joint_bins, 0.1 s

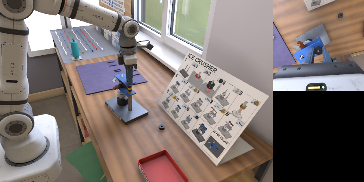R joints -8 10 105 0 64 16, 515 63 195, 1 0 -100, -15 -99 -1, 25. Torso joints 405. Camera 266 -694 643, 29 79 -54, 94 -35 0

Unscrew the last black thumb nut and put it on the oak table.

128 128 128 128 128 86 0 128
